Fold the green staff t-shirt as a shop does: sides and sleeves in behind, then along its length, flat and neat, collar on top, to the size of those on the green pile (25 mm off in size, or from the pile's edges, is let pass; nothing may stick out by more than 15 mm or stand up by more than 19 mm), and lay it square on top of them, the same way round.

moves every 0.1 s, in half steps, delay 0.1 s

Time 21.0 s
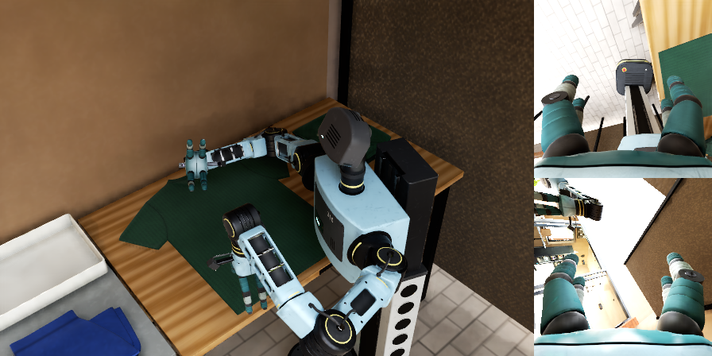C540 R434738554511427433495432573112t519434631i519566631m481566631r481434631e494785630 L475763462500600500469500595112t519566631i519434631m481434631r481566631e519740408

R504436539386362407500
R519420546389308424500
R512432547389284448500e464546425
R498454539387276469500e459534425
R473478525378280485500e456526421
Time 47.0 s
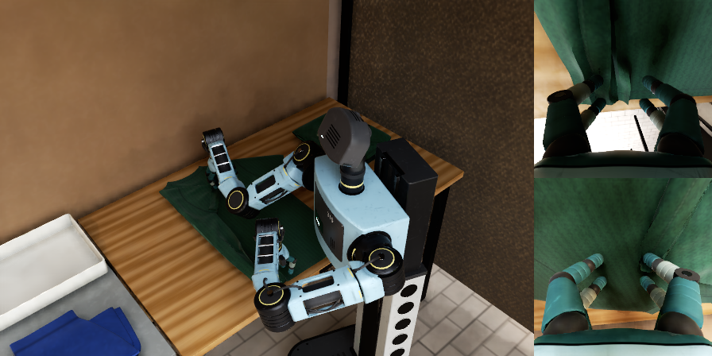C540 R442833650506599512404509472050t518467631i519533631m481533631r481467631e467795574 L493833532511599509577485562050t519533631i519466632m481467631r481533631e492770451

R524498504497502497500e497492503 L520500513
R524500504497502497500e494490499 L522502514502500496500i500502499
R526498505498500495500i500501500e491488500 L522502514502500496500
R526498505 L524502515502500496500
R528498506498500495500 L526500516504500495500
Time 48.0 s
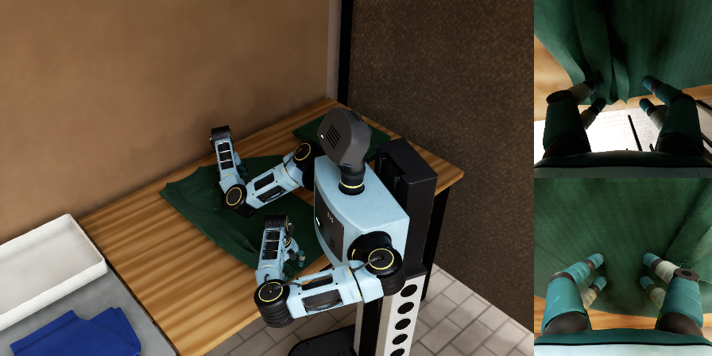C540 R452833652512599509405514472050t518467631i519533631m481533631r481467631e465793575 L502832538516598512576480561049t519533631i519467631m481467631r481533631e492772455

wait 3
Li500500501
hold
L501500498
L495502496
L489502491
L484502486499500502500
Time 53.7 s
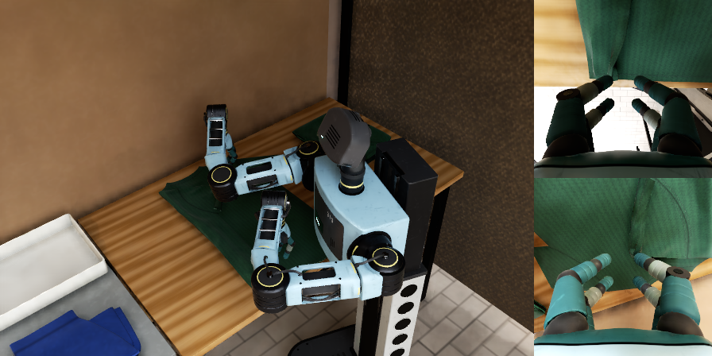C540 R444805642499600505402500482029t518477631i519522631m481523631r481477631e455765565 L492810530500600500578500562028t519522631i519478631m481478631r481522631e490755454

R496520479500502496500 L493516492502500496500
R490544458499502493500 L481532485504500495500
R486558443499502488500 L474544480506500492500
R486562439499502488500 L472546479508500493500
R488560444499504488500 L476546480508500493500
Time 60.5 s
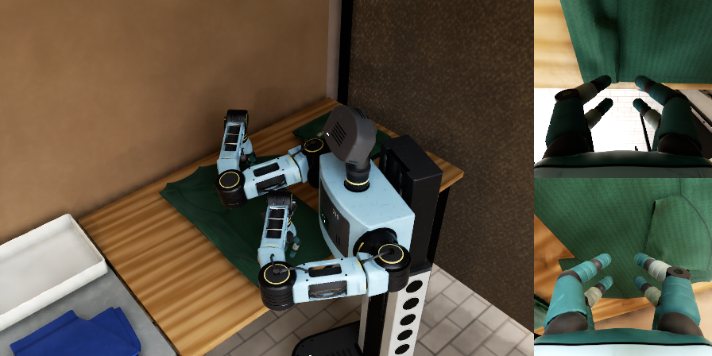C540 R466807640499600505402500481029t518477631i519523631m481523631r481477631e468765564 L501813537501600500578499563030t519523631i519477631m481477631r481523631e502757463

B441478501
B439478501
B439478501
B442478501
B447480501
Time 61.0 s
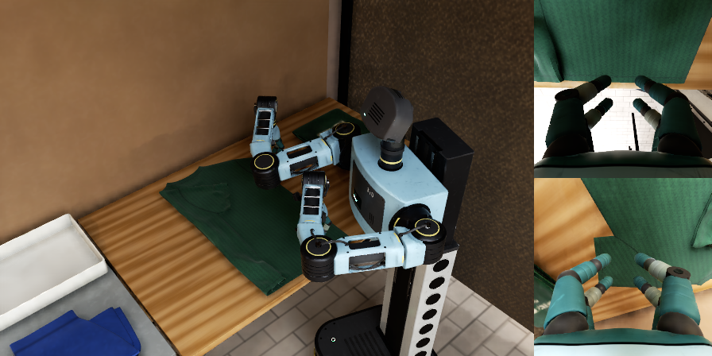C540 R492807660499600505402500481029t518477631i519523631m481523631r481477631e494765584 L527813558500600500578500563030t519523631i519477631m481477631r481523631e528757483

B455483501
B465487501
B477491500
B489496500
hold
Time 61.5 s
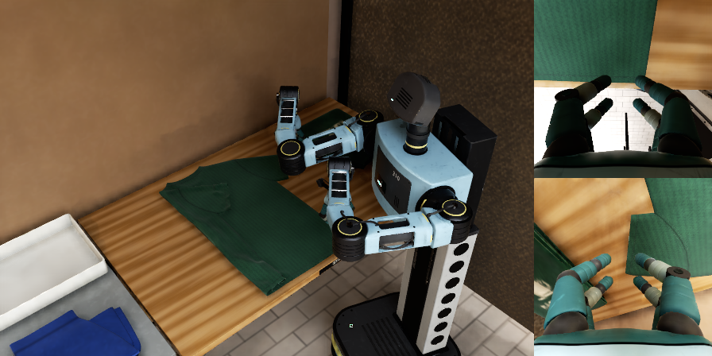C540 R508807673499600505402500481029t518477631i519523631m481523631r481477631e508765595 L543813571500600500578500563030t519523631i519477631m481478631r481523631e542757494

hold
hold
hold
hold
hold
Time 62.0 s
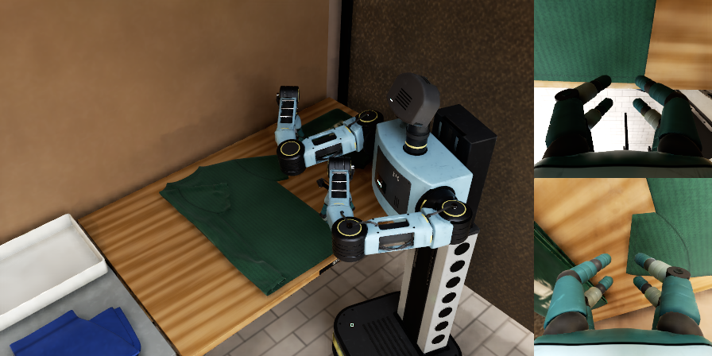C540 R507807673499600505402500481029t518477631i519523631m481523631r481477631e508765595 L542813570501600500578500563030t519523631i519477631m481477631r481523631e542757494

hold
R488520512500502500500 L508516501i500501500
R475542526498504499500t500501500i500498500m500498500r500502500 L515532507t500499500m500502500r500499500
R465558535i500499500m500499500r500501500 L519542511m500501500
R464560536497504501500i500499500r500502500 L518544513
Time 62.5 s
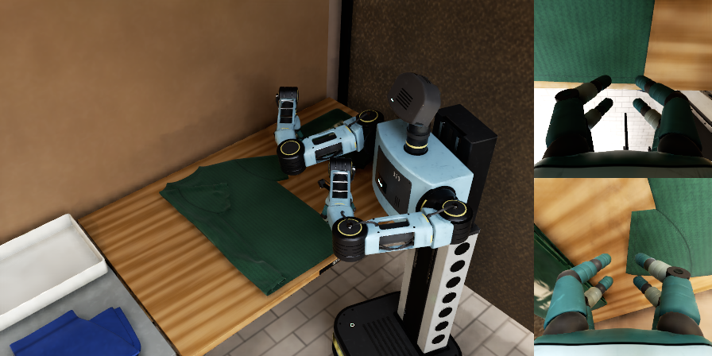C540 R503813676500600504402501482028t518478631i519522631m481522631r481478631e507767598 L544817571500600500578500563029t519522631i519478631m481478631r481522631e542759495

R466558533497504501500r500500499 L517542510
R469554530497504501500i500498500m500498500r500502500 L516540507t500499500i500501500m500501500r500499500
R473550525497504501500i500499500m500499500r500500499 L515538505m500500501
R477544522499504502500i500498500m500498500r500501500 L514536504502502501500i500501500m500501500
R481540518499504502500t500501500i500501500m500501500r500499500 L511532505
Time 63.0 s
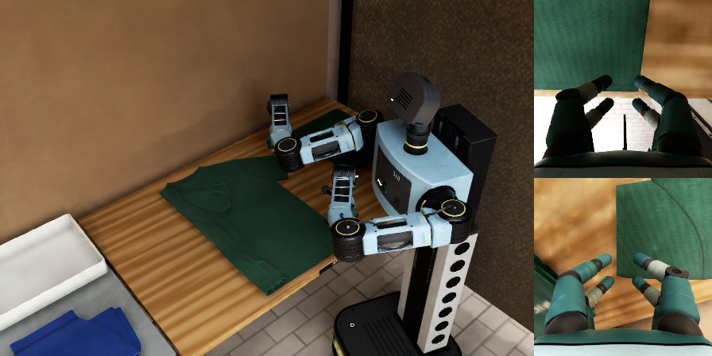C540 R497824682501600501401501485026t518478631i519521631m481521631r481479631e506770606 L547825573500600500578500563027t519521631i519478631m481479631r481521631e542762497

R485536513497504501500i500501500m500501500 L510530502
R492530507497504501500i500501500m500501500 L506526501
R497526503 L504524500
R502522501 L503522499m500499500
R503520499 L503520499
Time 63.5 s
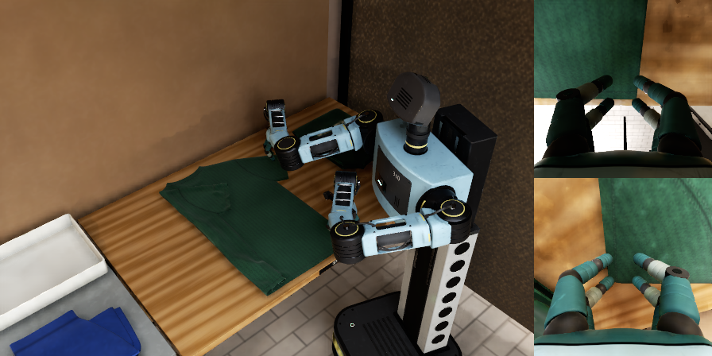C540 R494831685500600500401500488026t518479631i519521631m481522631r481479631e506773609 L548831574500600500578500562026t519521631i519479631m481479631r481521631e542765498

R503518499 L503518499
R503518499 L503516499
R503514499 L503514499
R503510499 L501512498
L501508498
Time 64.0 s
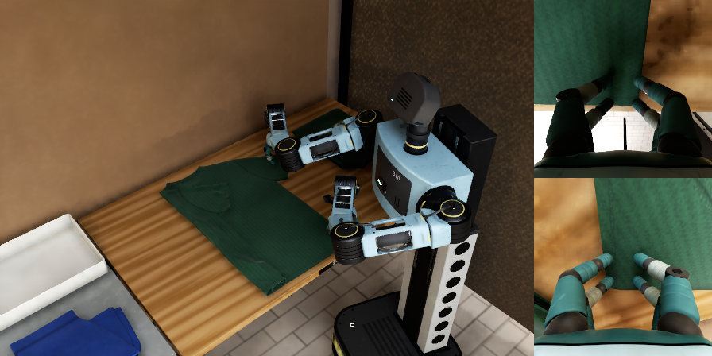C540 R494835685500600500401500488026t518479631i519521631m481522631r481478631e507774609 L548835574500600500578500562026t519521631i519479631m481478631r481521631e542766499

hold
Rr500500501
Rm500499500
hold
Rt501499501
R500502500t500502500i500495499m500495499r500505499 Lt500497499i500504499m500504499r500496499
R498502499t500507498i500488496m500488496r500512496 L499504497t500492498i500511497m500511497r500489497
R495502498t500514495i500478492m500479492r500522492 L497504497t500485495i500521492m500521492r500479492
R495502498t500517493i500475489m500475489r500525489 L496502494t500480492i500529486m500529486r500471486
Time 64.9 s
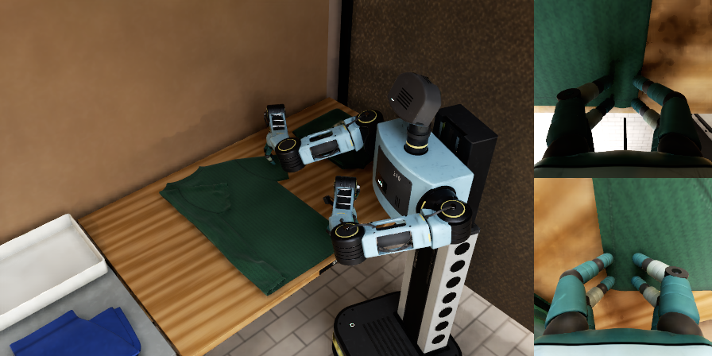C540 R494836685500600500401500488016t518483630i519515629m481515629r481485630e507774609 L548836574500600500578500562016t519517630i519484629m481484629r481516629e542767499

R495500498t500515493i500478489m500478489r500522489 L496500494t500482492i500526486m500526486r500474486
R495498498t500509497i500488494m500485493r500515493 L497498492t500489496i500516493m500517492r500483492
R495498498i500488495m500486494 L496498494t500490496i500514493m500516493r500484493
R494498499t500508497 L496500494i500513494m500515493r500485493
R494498499t500513494i500482490m500479489r500521488 L494500495t500487494i500517491m500519490r500481490
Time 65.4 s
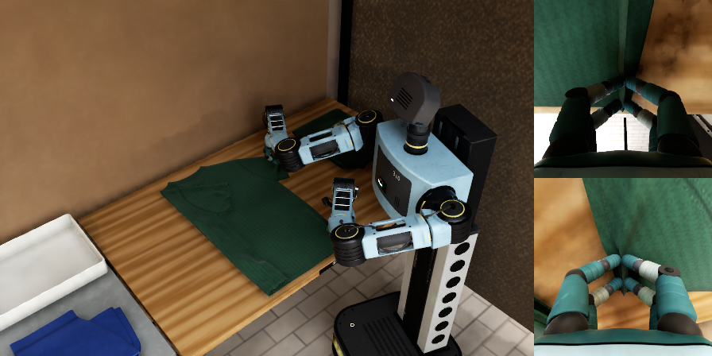C540 R492836684500600500401500488000t518490628i519506627m481508628r481492628e507774609 L546836573500600500578500562000t519510628i519493627m481492628r481508628e542766497

R492498499t500513494i500482490r500521489 L494500493m500519490r500482490
R493498497t500518491i500476485m500474484r500527483 L496500494t500482491i500525485m500526484r500474484
R493498497i500475484m500473483r500528482 L496500494t500481490i500526483m500528482r500472482
R495500498t500521488i500472480m500469478r500531478 L496500494t500479488i500529480m500531479r500469479
R495500498t500522487i500471479r500532477 L494500493t500478487i500530479m500531478r500469478
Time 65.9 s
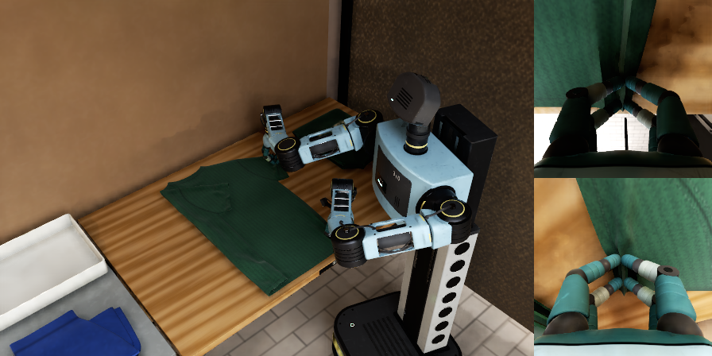C540 R490836684500600500401500487000t518490628i519505627m481508628r481492628e507774610 L545836572500600500578500562000t519510628i519494627m481492628r481508628e542766496

R495500498m500468477 L496500494
R495498498 L496500494m500532477r500468477
R495498498 L498500495t500477487
L497500497
hold
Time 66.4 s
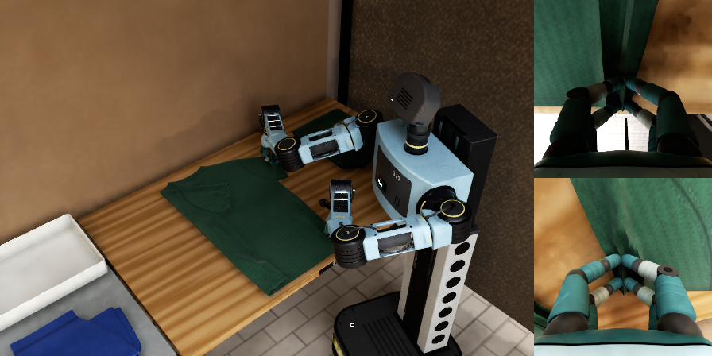C540 R489836684500600500401500488000t518490628i519505627m481508628r481492628e506773610 L544836570500600500578500562000t519510629i519494627m481492628r481508628e542766495

hold
L503500499
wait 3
R496484494505498502500 L501496498
R490470489510494502500 L498490495
R484458482514492504500 L496486494
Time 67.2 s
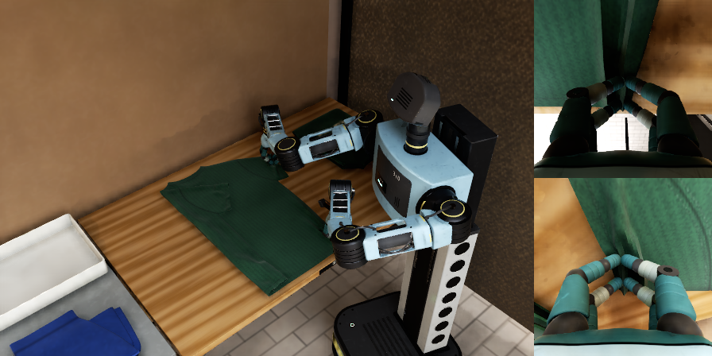C540 R488834683499600502401500486000t518490628i519505627m481508628r481492628e506773608 L543835570500600500578500562000t519510629i519494627m481492628r481508628e542766495

R481454478514490502500 L495486491
R479454479514490502500e506496461 L494486493
R479454479514490502500 L493486492
R479456479514490502500 L493486492
R476458476515490505500 L493486492
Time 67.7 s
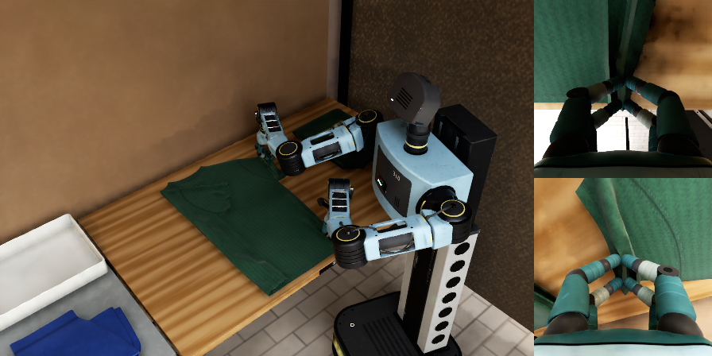C540 R484825680497599512402500480000t518490628i519505627m481508628r481492628e508771599 L542833569500600500578499562000t519510629i519494627m481492628r481508628e542764493

R474458475515490505500 L493486490
R475460473514490504500 L493486490
R475460473514488504500 L493486490
R472460474514486504500 L491486491
R469460471514484504500 L491486491
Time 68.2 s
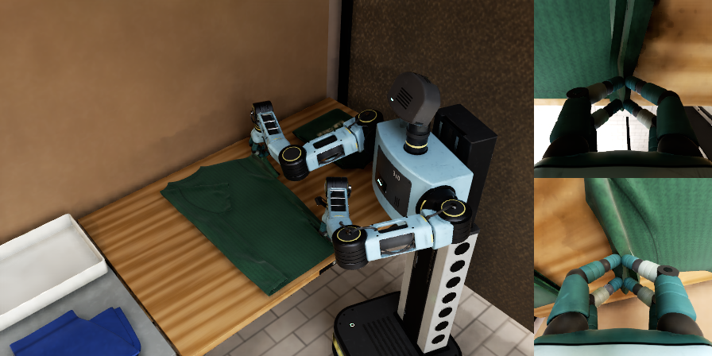C540 R478817675493597522404499472000t518490628i519505627m481508628r481492628e510769591 L540830567500600500578500562000t519510629i519494627m481492628r481508628e542762492

R467458470513484506500 L490486489
R466456467511482505500 L490486489
R465456467511482505500 L490486489
R462456463511482505500 L488484488
R460458462512482508500 L486484487
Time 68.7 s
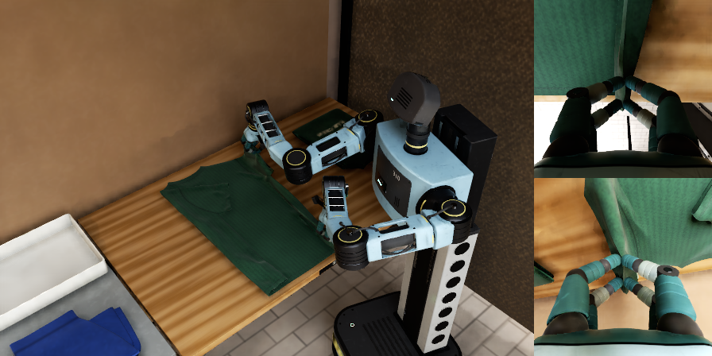C540 R470808669487595529408499460000t519490628i519505627m481508628r481492628e512767584 L537827565500600500578500562000t519510629i519494627m481492628r481508628e543761489

R460460462512482508500 L487486485
R460464462512482508500 L487488485
R460468462511482505500 L489488486
R462474463511482505500 L488490488
R463478466510482507500 L488492488
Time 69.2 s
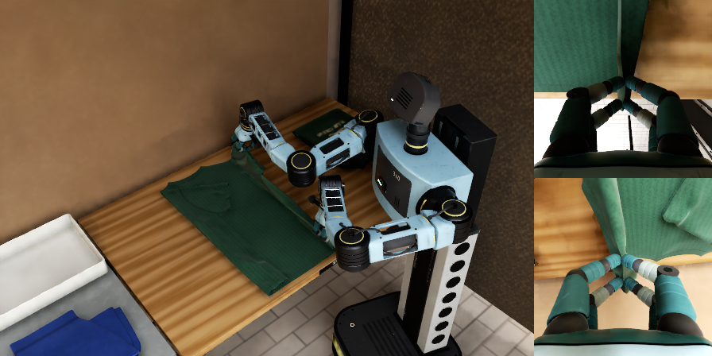C540 R461800661478591535414499449000t519490628i519505627m481508628r481492628e515766579 L534824563500600500578500562000t519510629i519494627m481492628r481508628e543759487

R465486467510482507500 L488494488
R465494467509482504500r500532477 L488496488
R466502467506484501500 L488500488501500498500
R467510470505486498500 L488502488
R468516473503488497500 L490504489503500497500
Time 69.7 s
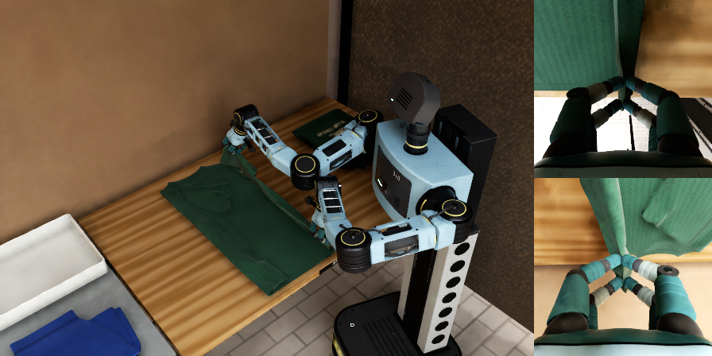C540 R453799654472588538421501438000t519490628i519505627m481508628r481492628e517767576 L531824560501600501578499562000t519510629i519494627m481492628r481508628e544759485

R470522474503488497500 L492506490503500497500
R472528474503488497500e500504500 L492506490504500495500
R472532474503486497500 L492508490
R470534474503486497500 L490508489503500497500
R470536474503486497500 L489508491503500497500
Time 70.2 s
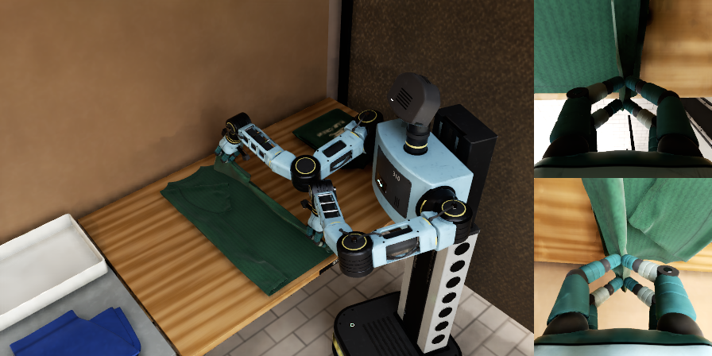C540 R446805648471588537427505431000t519490628i519505627m481508628r481492628e518768576 L528825558503600503578495562000t519510629i519494627m481492628r481508628e544761483

R472538474503488497500 L489508491503500497500
R472536474503488499500 L491508491502500496500
R472534474503488499500 L490510489502500496500
R470532474503486497500 L490508489503500497500
R470532474503486497500 L490508489503500497500
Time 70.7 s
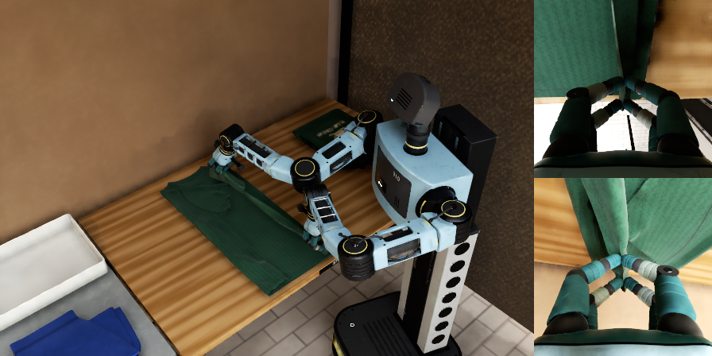C540 R439813643470588537434508425000t519490628i519505627m481508628r481492628e517771578 L526827556506600505578492562000t519510629i519494627m481492628r481508628e545762481

R470530474502486496500 L490508489503500497500
R470530474501488498500 L490510489504500495500
R470530474501488498500 L490510489
R470530474503486499500 L490510489504498495500
R472530474503486497500 L490508489
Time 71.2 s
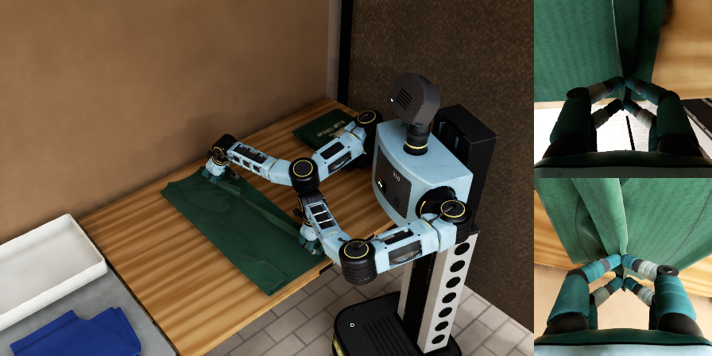C540 R432820637469588535441511420000t519490628i519505627m481508628r481493628e516773581 L523829554509599508578488562000t519510629i519494627m481492628r481508628e546764479

R472530474502486496500 L490510489502500496500
R470532474502488496500 L490510489502500496500
R470532474501488498500 L490510489503500497500
R470532474501488498500 L490510489504500495500
R474530475501488498500 L492510490
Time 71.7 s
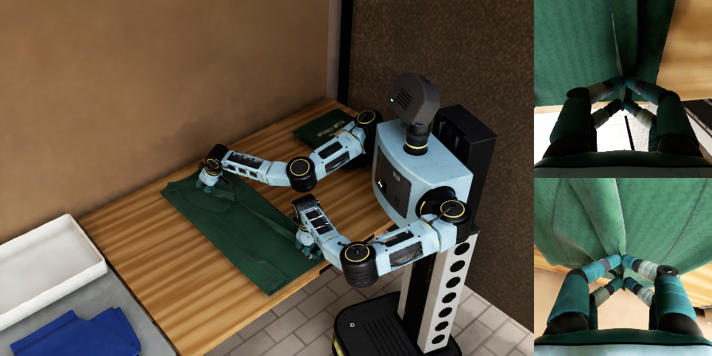C540 R425827632468588534449515415000t519490628i519505627m481508628r481493628e514775585 L520832552512599510577485562000t519510629i519494627m481492628r481508628e547766478

R482520481501490498500 L494508493
R493510492
L501500498
hold
hold
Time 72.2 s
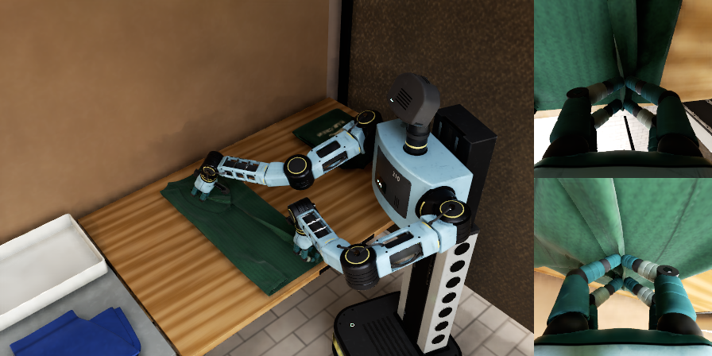C540 R422831629467589533454516413000t519490628i519505627m481508628r481493628e513775588 L519833551513599511577483561000t519510629i519494627m481492628r481508628e547766478

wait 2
R500498496497498501500t500520489i500474482m500470480r500530480 L499498497499500502500t500479488i500527481m500529480r500470480
R498496495495498502500t500519490i500475483m500471481r500528481 L498498495498500505500t500480489i500526483m500528482r500472482
R497496492493496501500t500514494i500482490m500478488r500521488 L496498494495500506500t500485493i500519489m500521488r500479488
R496496494491496500500t500501500i500499500m500496498r500504498 L498498495495500506500t500498499i500502499m500504498r500496498
R498498495491496500500t500493503i500512504m500508503r500491503 L498498495495500506500t500507502i500489504m500491503r500509503
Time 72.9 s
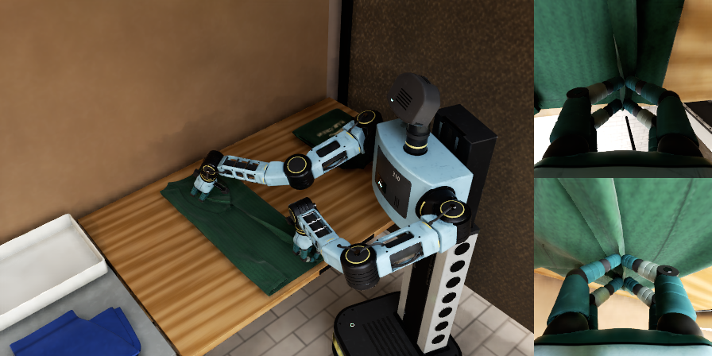C540 R421831628466589530455513412000t519490629i519505627m481508628r481493628e512775588 L518833550511599509577486562000t519510629i519494627m481492628r481508628e547765478

R500496496490496502500t500489503i500516504m500513503r500486503 L497498497494500508500t500511502i500485504m500487503r500513503
R502496495490496502500t500486502i500518504m500516503r500483503 L497498497494500508500t500514503i500482504m500484503r500516503
R504496495490496502500t500493500i500510501m500509501r500490501 L499498497494500508500t500508501i500489501m500490501r500510501
R506496496489496500500t500496500i500506500m500506500r500494500 L499498497494500508500t500504500i500494500m500494500
R506494496488494497500t500498500 L499496497494500508500t500501500r500502500
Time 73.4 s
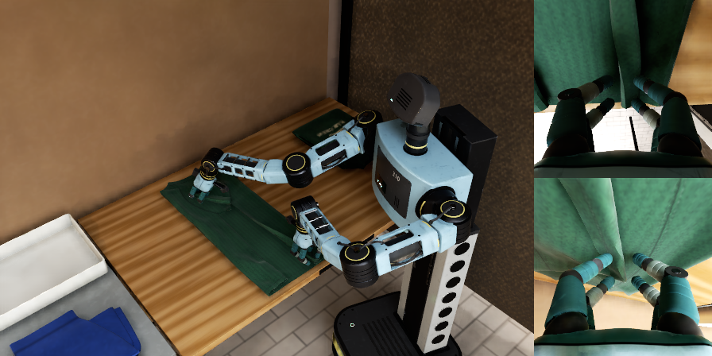C540 R421830627465591522458506410028t519478631i519522631m481522631r481478631e512773589 L517833549505600505578493562030t519523631i519477631m481478631r481523631e546764479

R509490495486494496500 L499494497491500509500t500501500
R513488495485492493500i500501500r500499500 L501490498491500509500t500501500i500499500m500499500r500501500
R517484492484492493500i500501500m500501500r500499500 L500486500491500511500r500501500
R519480491484492493500t500499500i500501500m500501500r500499500 L500482500492500512500t500501500i500499500m500499500r500502500
R521478492484492493500r500499500 L500480500492500512500
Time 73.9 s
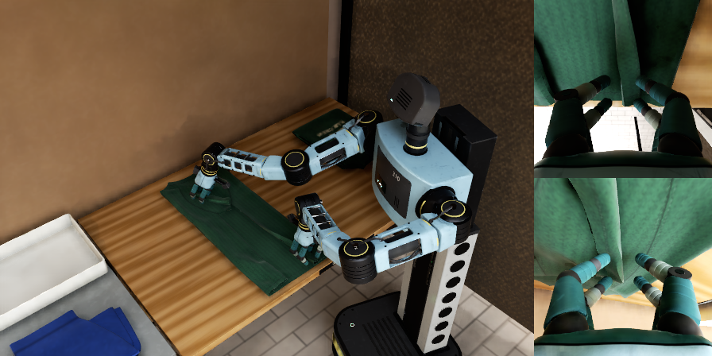C540 R423829626468594511462498407032t519476631i519524631m481524631r481476631e511770589 L517831549498600499578502562032t519524631i519476631m481476631r481524631e545761480

R524478491485494493500i500501500m500501500 L502482501493500510500r500501500
R518484495489496495500 L500486500
R511490496 L500492500497500503500
L503496499
hold
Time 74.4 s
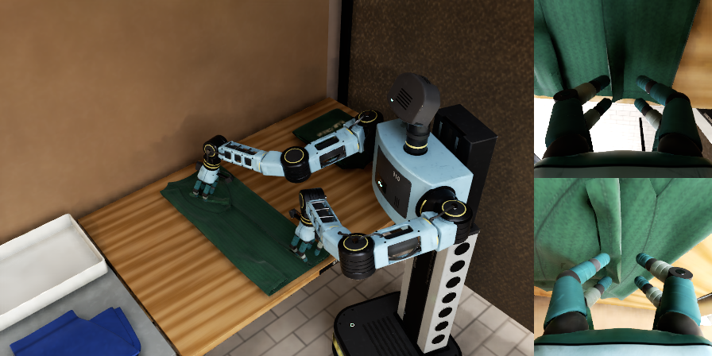C540 R426826625471596502466491407033t519475631i519525631m481525631r481475631e510768589 L516828549493600495578509562033t519525631i519475631m481475631r481525631e545759481

hold
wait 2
R520502496496498494500 L503496497500496500500
R536506492490498487500 L502494496502492501500
R544508489487498481500 L502490495502490501500
R543510491485500480500 L504490495503490499500
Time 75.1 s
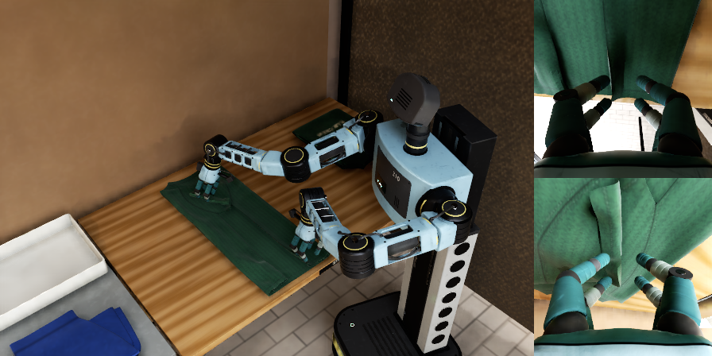C540 R429827624475597499466490407033t519475631i519525631m481525631r481475631e511768588 L516827549493600495576509564033t519525631i519475631m481475631r481525631e545759481

R534510493486500478500 L504488495501490498500
R526512496487500481500 L503490497501488498500
R516512498489498486500 L502490496500488500500
R512512499491498491500 L503490497500488500500
R509514500 L504490495502490501500
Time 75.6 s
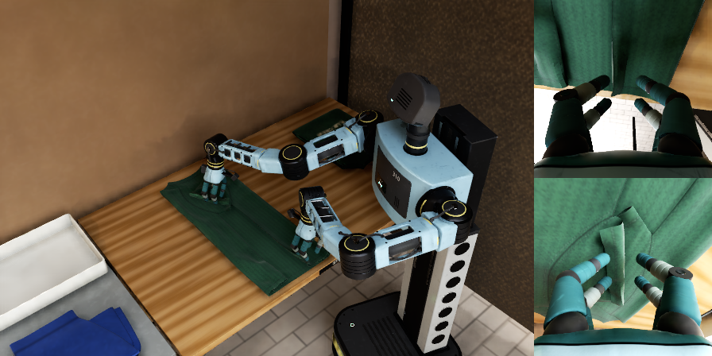C540 R435829623488599489465486408033t519475631i519525631m481525631r481475631e509767593 L516825548494600495571508570033t519525631i519475631m481475631r481525631e545758480

R507512499495500498500 L504488495503490499500
R505510498495500498500 L502488495503488499500
R503506497 L502488495501488498500
R502504495 L504490495500488500500
R501502492 L504490495500490500500
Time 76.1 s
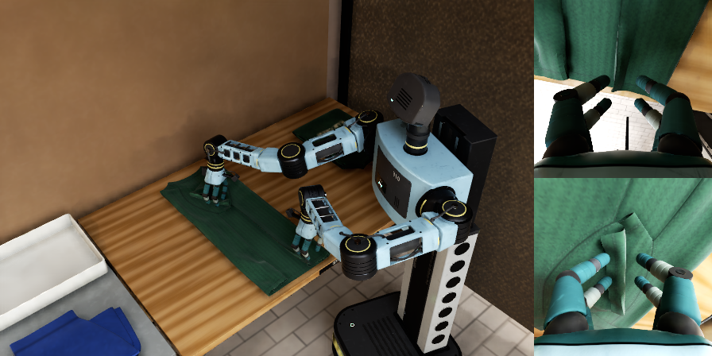C540 R436832623490598485465483408033t519475631i519525631m481525631r481475631e508768594 L517823548495600496565506576033t519525631i519475631m481475631r481525631e546757479

R499500487 L504490495503490499500
R497498483 L504490495503490499500
R496498480 L504490495501488498500
R493498477 L504490495500488500500
R493498477 L502490495500488500500
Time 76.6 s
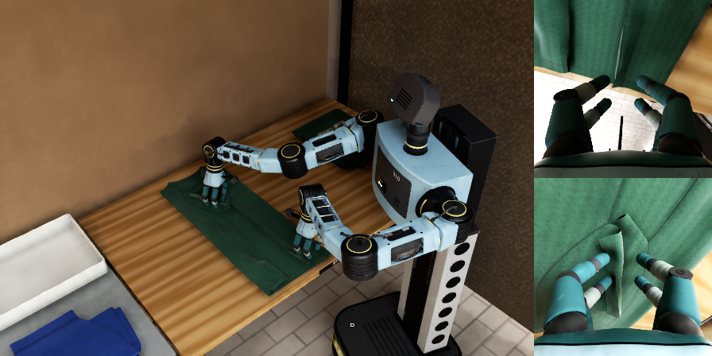C540 R435832620491598485465483408034t519475631i519525631m481525631r481475631e508768594 L517821547496600496558505581033t519525631i519475631m481475631r481525631e546757478

R493498477 L502490495502490501500
R493498477t499500500 L502490495503490499500
R495498478 L504488495503488499500
R495498476 L504488495501488498500
R494498475 L504490495501488498500
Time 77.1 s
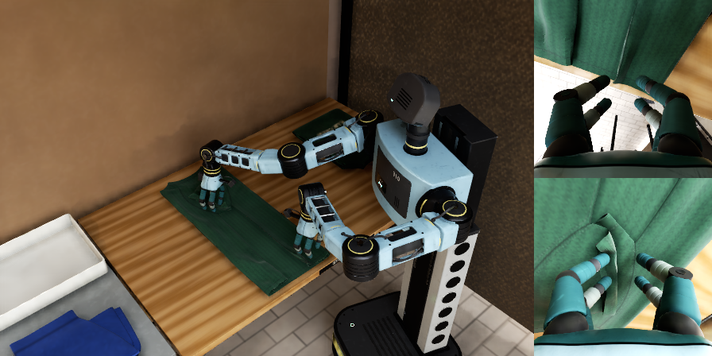C540 R433832615491599486465483408034t518475631i519525631m481525631r481475631e508768594 L517819546497600497551504586033t519525631i519475631m481475631r481525631e547756476

R494498475 L504490495500490500500
R494498475 L504490495500490500500
R493498477t501500500 L503490497500488500500
R495498478 L503490497503488499500
R494496480 L502488495503488499500
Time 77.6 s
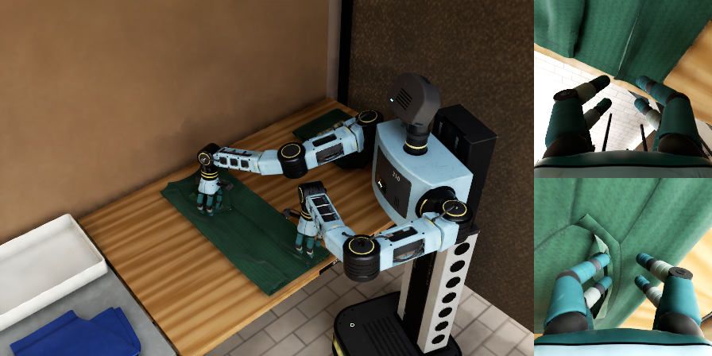C540 R430833610491599486465483408034t519475631i519525631m481525631r481475631e508767594 L518817545498600497543503590033t519525631i519475631m481475631r481525631e547755476

R496496480 L502488495503490499500
R495494482 L504490495500490500500
R496490485503500499500 L504490495500490500500
R497484488 L504490495500488500500
R500478489505500498500 L504490495503488499500
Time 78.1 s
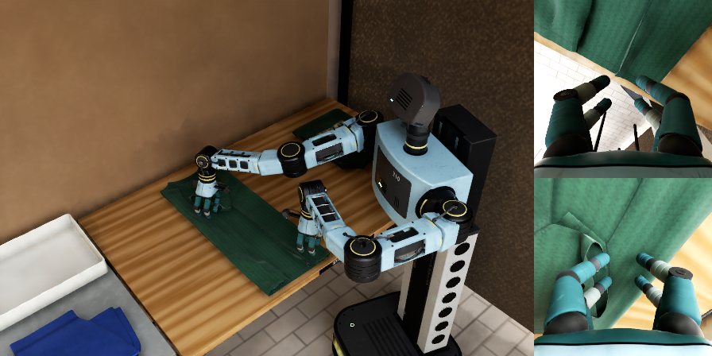C540 R429831606491599487464484408034t519475631i519525631m481525631r481475631e508767595 L518815544498600498536502593033t519525631i519475631m481475631r481525631e547755474

R505472489507498499500 L504490495503488499500
R509468489508496497500 L504490495503490499500
R518460488511494496500 L502488495500490500500
R525454487511494496500 L503488497500488500500
R533446486512494497500 L503488497501488498500
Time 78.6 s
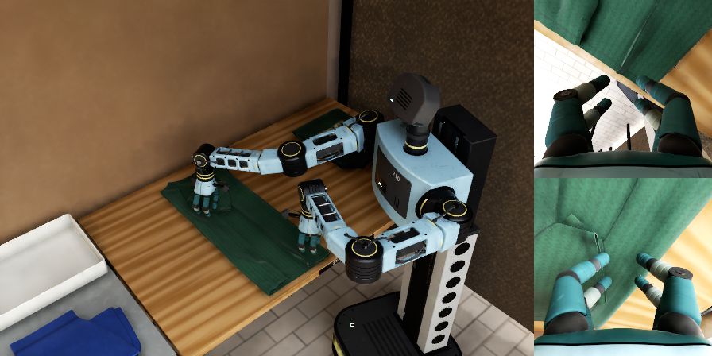C540 R430825604493599492466490406034t519475631i519525631m481525631r481475631e509764590 L518813544499600499529501596033t519525631i519475631m481475631r481525631e548754473

R541440486512494497500 L504490495503488499500
R549432485513492495500 L502490495503490499500
R550430485511492494500 L504490495500490500500
R538448489
R522472495 L503496499500496500500
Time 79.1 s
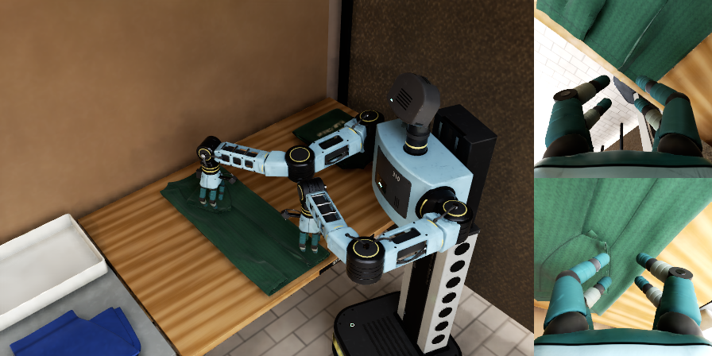C540 R439812602495600500471498404034t519475631i519525631m481525631r481475631e515760578 L519811543500600500521500598033t519525631i519475631m481475631r481525631e548753472

hold
hold
hold
hold
Re497514507
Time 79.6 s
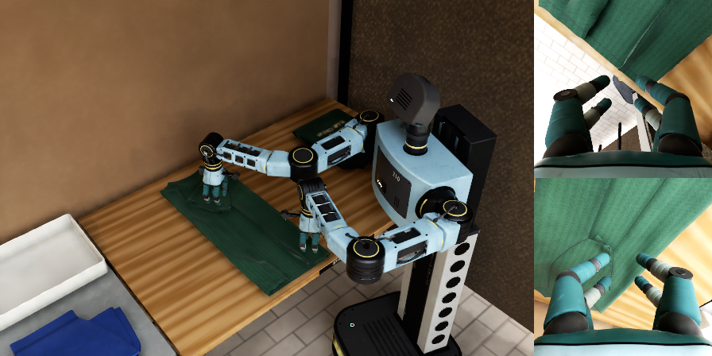C540 R440810601497600500472499404034t519475631i519525631m481525631r481475631e515760577 L519811543500600500520500598033t519525631i519475631m481475631r481525631e548754472

R504498502502500501500e499528508
R504500502e498546514
Re495550520
R503500499e496550524
Re497538521
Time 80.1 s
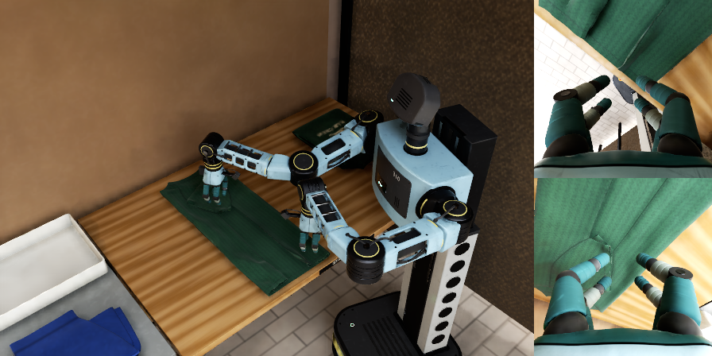C540 R440810601496600502472500404034t519475631i519525631m481525631r481475631e515768580 L519811543500600500520500598033t519525631i519475631m481475631r481525631e548753472

hold
hold
hold
hold
B500501499
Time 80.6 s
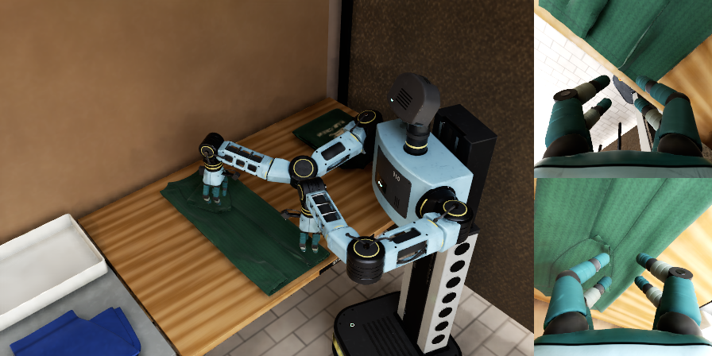C540 R440810601496600501472500404034t519475631i519525631m481525631r481475631e515771581 L519811543500600500520500598033t519525631i519475631m481475631r481525631e548753472

B501503494
B504508486
B506513477
L502500496 B508518468
B510522460
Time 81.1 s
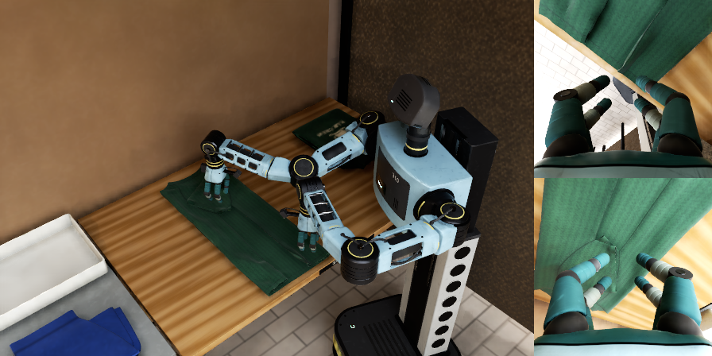C540 R442811607496600501466500406034t519475631i519525631m481525631r481475631e516771582 L517811543500600500526500597033t519525631i519475631m481475631r481525631e542753471

B512527452
B514530446
B516534439
B518537433
B519540428
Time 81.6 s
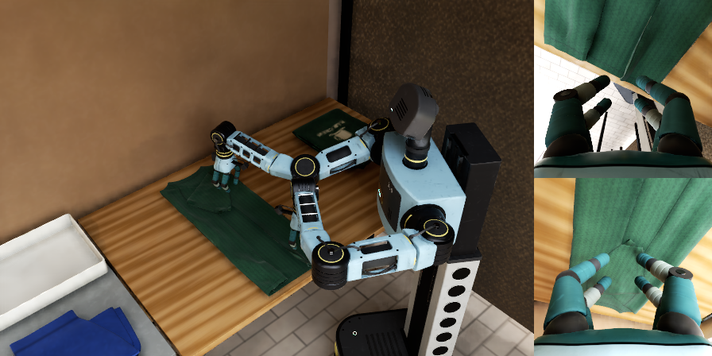C540 R451811622497600502447500415034t519475631i519525631m481525631r481475631e518771582 L511811544500600500545500589033t519525631i519475631m481475631r481525631e521753468

B520542424
B522544420
B523545417
B523546415
B523547415
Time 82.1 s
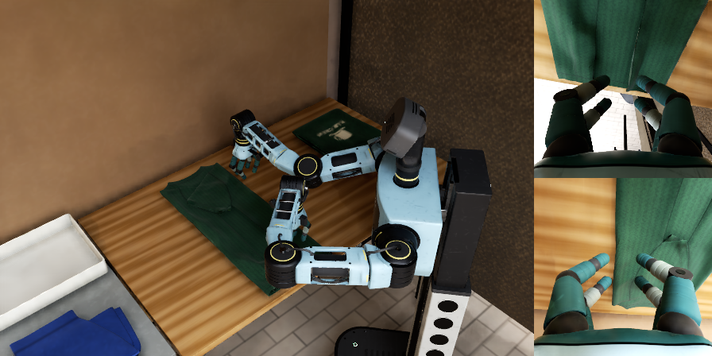C540 R469810639498600503425500434034t519475631i519525631m481525631r481475631e521771582 L504811548500600500569500572033t519525631i519475631m481475631r481525631e491753472

B523547415
B523546416
B523545417
B522544420
B521542424
